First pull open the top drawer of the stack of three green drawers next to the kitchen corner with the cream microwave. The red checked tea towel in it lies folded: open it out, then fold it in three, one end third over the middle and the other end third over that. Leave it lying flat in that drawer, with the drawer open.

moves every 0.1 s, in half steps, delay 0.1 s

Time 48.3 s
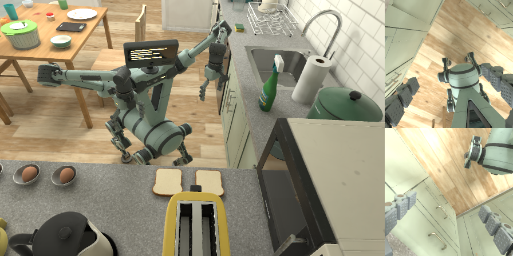C545 R445687440500600500571500570116e365644461 L538678486500600500429500430116e553631569

hold
R500496500 L500496500
R500486500e500486500 L500486500e500486500
R500472500e500470500 L500472500e500470500
R500460500e500460500 L500460500e500460500
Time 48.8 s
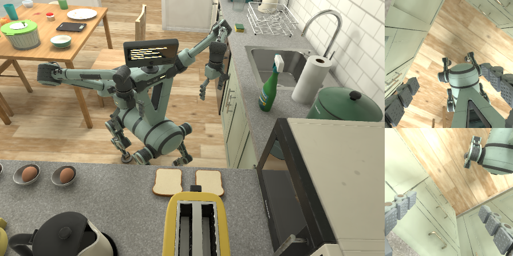C545 R445684440500600500572500570116e365641462 L538674486500600500429500430116e553627569

R500450500e502456502 L500450500e498458498
R500450500e502456502 L500450500e498458498
R500458500e500458500 L498458500e500460500
R500462500e500460500 L500462500e500460500
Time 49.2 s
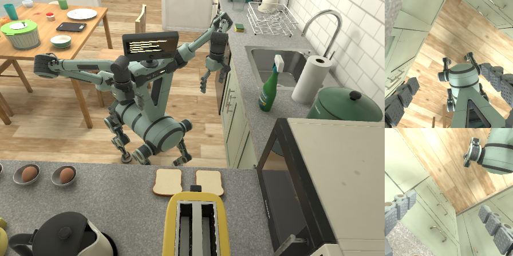C545 R445675440500600500572500570116e365633462 L538665486500600500429500430116e553621569

R500462500e500460500 L500462500e500460500
R500460500e500460500 L500460500e500460500
R500458500e500460500 L500460500e500460500
R500462500e500462500 L500462500e500460500
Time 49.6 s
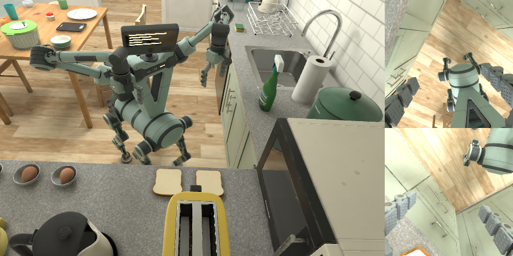C545 R445665440500600500571500570116e365622462 L538655486500600500429500430116e553609569

R500464500e500462500 L500462500e500462500
R500462500e500462500 L500462500e500462500
R500462500e500462500 L500464500e502462500
R500472500e497466496 L500472500e504462501
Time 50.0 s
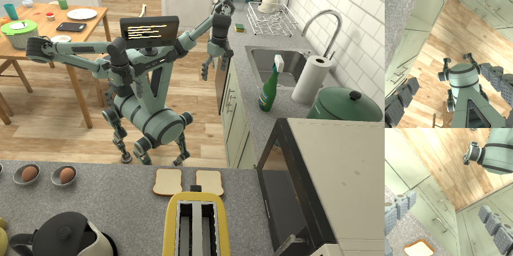C545 R445657440500600500571500570116e365616462 L538648486500600500429500430116e552603569

R500486500e497478496 L500484500e504474501
R500496500
hold
hold
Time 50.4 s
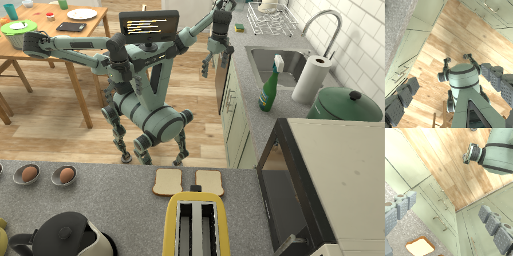C545 R445655440500600500571500570116e365611461 L538645486500600500429500430116e553598569

L500498500
L500500500500500500492
L499508492498498502500
L495518479497496505483
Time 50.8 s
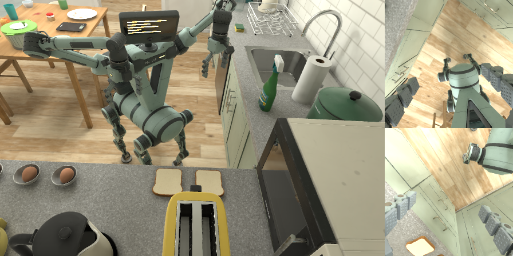C545 R445655440500600500571500570116e365611461 L538646485499600499429499430116e553598568

L488536459493494509500
L483554440490490516474
L481566428489486520500e514528460
L481568422489486520481
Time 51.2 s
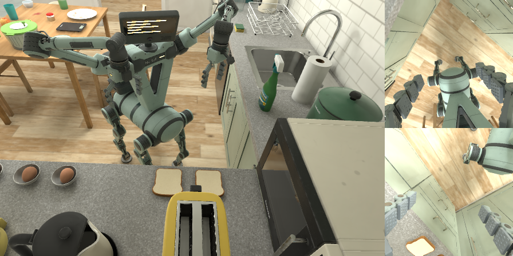C545 R445655440500600500571500570116e365611461 L535655476491599494434490426094e556602564

L479568422486486518500
L479570422486486518489
L479570422485486520500e514542460
L479568422485486520488e512542460
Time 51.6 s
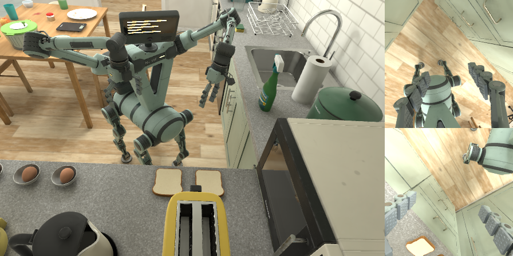C545 R445655440500600500571500570116e365611461 L530672456476596483446472421073e559612551

L481568422487484520500e512548458
L481570422486484518489e510552456
L481570422484486518500e508556456
L481568422485486520488e506560459
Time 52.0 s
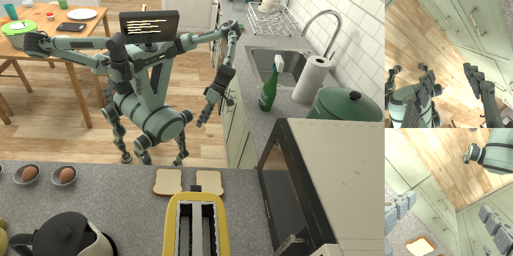C545 R445655440500600500571500570116e365611461 L525687439465589471460458419057e561623541

L481568422487486520500
L481570422486484518488
L481570422484484518500
L481568422485484520489
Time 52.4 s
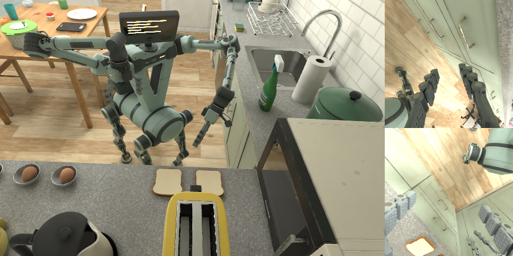C545 R445654440500600500571500570116e365611461 L521700424457581461474447419040e561634533

L481568422487484520500e484576456
L481568422486486518496e480590458
L479568424486486516500e474596459
Re502504500 L478568428488488514500e462590459
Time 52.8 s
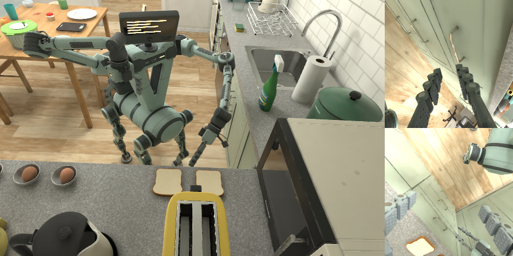C545 R445654440500600500572500570116e365611461 L516715408451570449491437423030e557653523

L470562436491490509500
L466554444495494505500
L467544456
L475536467
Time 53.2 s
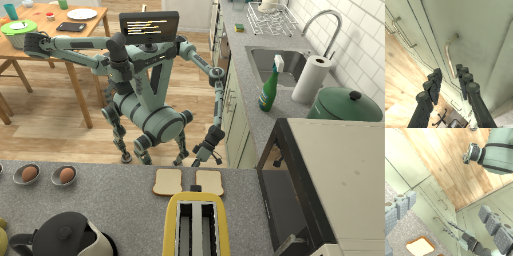C545 R445655440500600500571500570116e365612461 L509729394449565443499433425030e543672512

L483524478
L488516486
L493508491
hold
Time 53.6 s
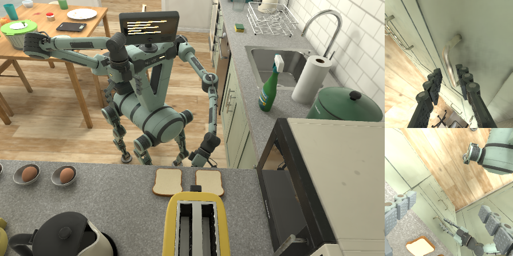C545 R445655440500600500571500570116e365612461 L506733390449565443499433426030e538675509

hold
L502500500500500500470
hold
hold
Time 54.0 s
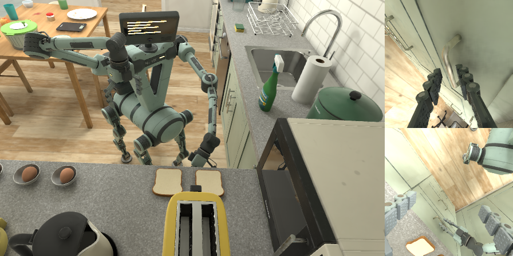C545 R445654440500600500571500570116e365612461 L506733390449565443499433426030e537676508

hold
hold
hold
hold
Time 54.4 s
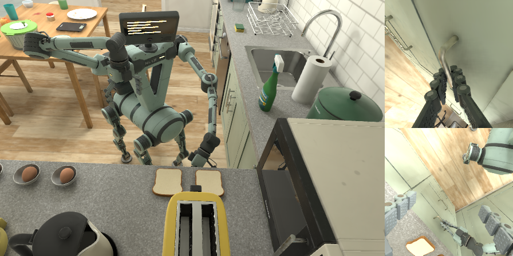C545 R445654440500600500571500570116e365612461 L506733390449564442499433426009e537675508

hold
L500506516504500499500
L501506532506500499500
L502508554512502498500
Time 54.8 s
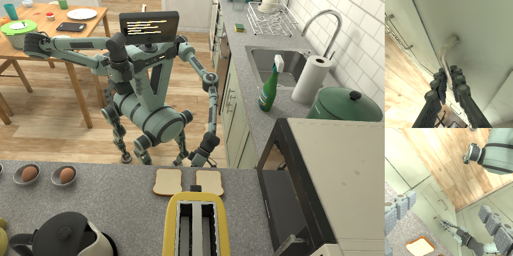C545 R445655440500600500571500570116e365612461 L506733391450565443500433425009e539675509

L501508575516502500500e557456534
L502510597520502499500
L502512613522502499500
L501512619522502501500
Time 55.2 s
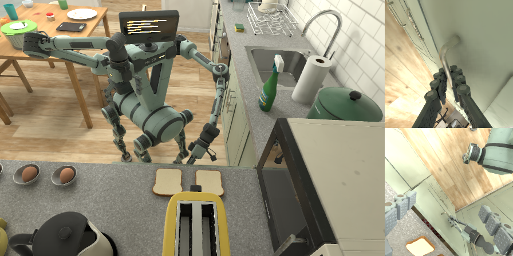C545 R445654440500600500571500570116e365611461 L506733408450570449500441419009e551666517

L501512619522504501500
L501512617522502499500e540446551
L501512617520502499500e534442552
L501512619518502499500e532450554
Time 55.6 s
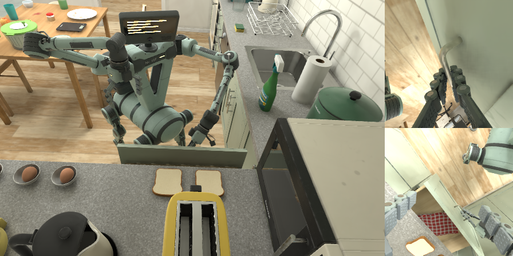C545 R445655440500600500571500570116e365611461 L506733432450576458500452412009e563654530

L501512619516502498500
L501512619516502498500
L503512619514502500500
L503512617512502500500
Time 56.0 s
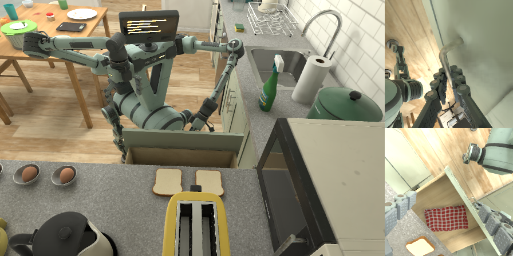C545 R445655440500600500571500570116e365611461 L507733457450579465500459409009e570644542

L502512615510502499500
L502510609510502499500e510464557
L502510601510502499500e510476555
L502510581e513498551
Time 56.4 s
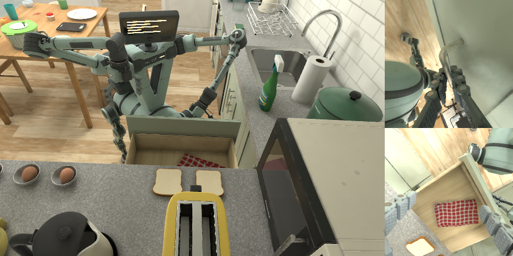C545 R445655440500600500571500570116e365611461 L507733479449580468500463407009e575636557

L501510561e514510542
L502510540e510514529
L501510524e506512515
Le503508504
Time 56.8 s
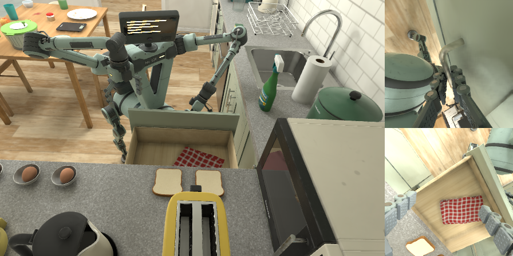C545 R445654440500600500571500570116e365611461 L507733490449581470500465406009e578637568

hold
L501510506
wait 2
R500502498500502500500
R495504493502506498500
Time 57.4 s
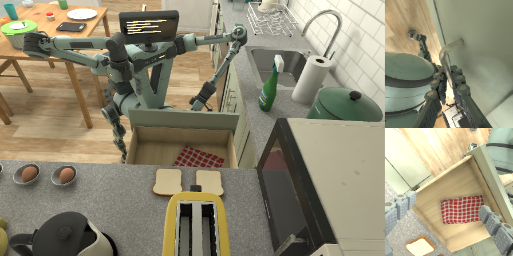C545 R445654440500600500572500570116e365611461 L507733491449581470500465406009e578638569

R488506488503512495500
R483512480503518493500
R480518477505524491500
R478524473506528489500
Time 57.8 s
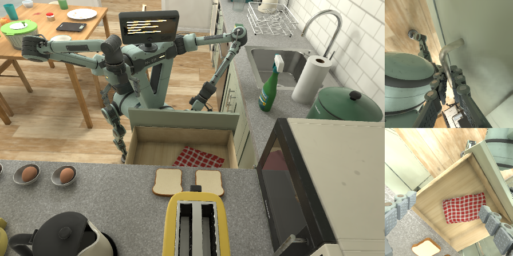C545 R443656437503600501577496563116e362616460 L507733491449581470500465406009e578638569

R477530469508532489500
R481540468512534488500
R488548469517536490500
R496556472517536491500e486580476
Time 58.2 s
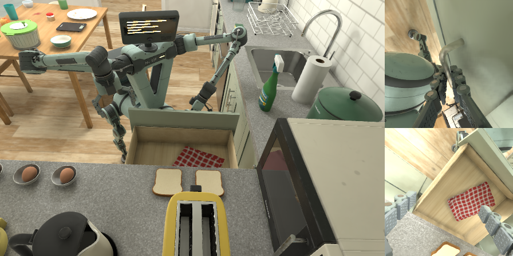C545 R438663431514599507589484543116e355630457 L507733491449581470500465406009e578638569

R509564477519534491500e499590466
R523568480521532493500e510592460
R540570486522528497500e524588454
R556570496520524501500
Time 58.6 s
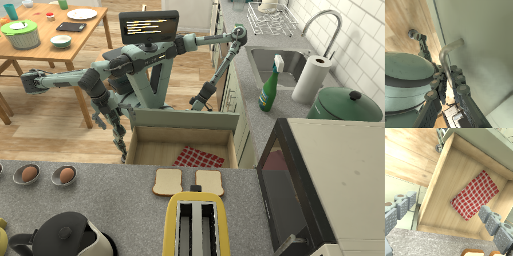C545 R440676426525595517595473514116e354649451 L507733491449581470500465406009e578638569

R571566502519522503500e558586443 Le497498490
R584558510515518506500e569574444
R593548517510514511500e581552444
R596542524506510513500e589534447
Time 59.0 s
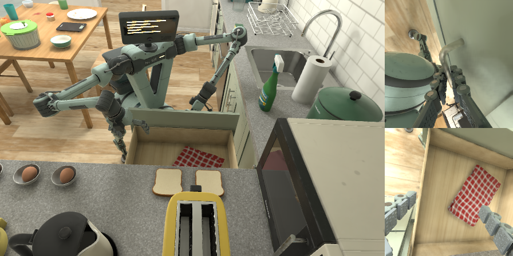C545 R457692426525593527597476493116e371670435 L507733491449581470500465406009e578638569

R597532528502508514500e592522452
R595524531496508515500e595510458
R590518534492506515500e598496464
R580514533488506514500e589482471
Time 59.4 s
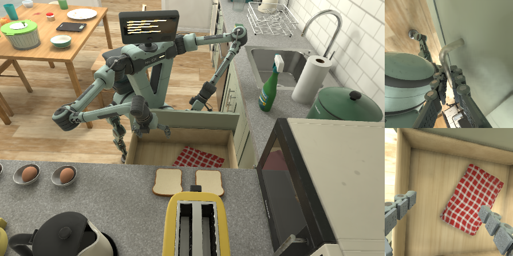C545 R476698432517595527598486487116e388673427 L507733491449581470500465406009e578637569

R571508530484506512500e582474478
R563504527481506511500e581470484
R552502523481506511500e571468490
R541502516483504509500e556468494
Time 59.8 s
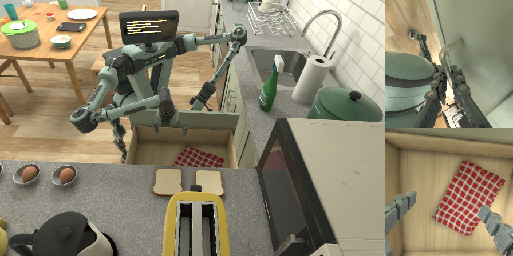C545 R493700440505599513598497483116e412666422 L507733491449581470500465406009e578638569

R534500513485504506500e548470497
R526498510486504504500e536478501
R517498508490502503500e526484500
R510500503494500501500e512490500
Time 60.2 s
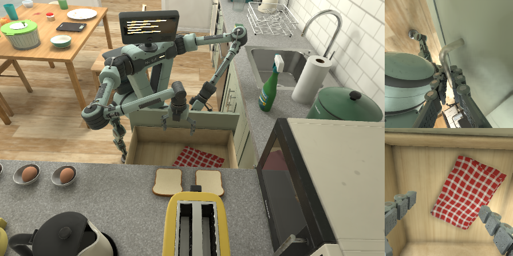C545 R500700442501600503598500480116e419661421 L507733491449581470500465406009e578638569

Re500492500
hold
hold
L500500500500500500500
